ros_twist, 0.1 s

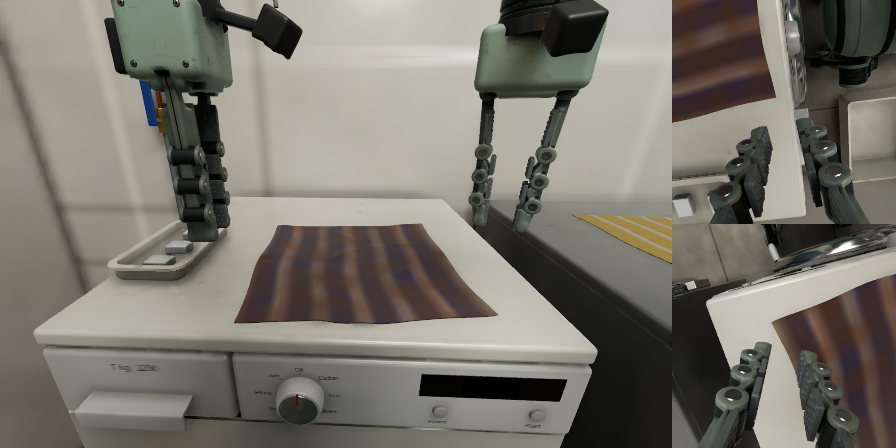R 464 -154 129, 0 0 -100, 45 89 0, 24. L 420 136 133, -1 0 -100, -100 -9 1, 24. Camera 161 4 223, 93 4 -35, 5 -100 0

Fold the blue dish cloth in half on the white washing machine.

right_twist: {linear: {x: -0.006, y: -0.021, z: -0.120}, angular: {x: -0.08, y: 0.07, z: -0.39}}
right_gripper: {position: 0.024}
left_twist: {linear: {x: 0.036, y: -0.033, z: -0.123}, angular: {x: 0.05, y: -0.08, z: -1.21}}
left_gripper: {position: 0.024}
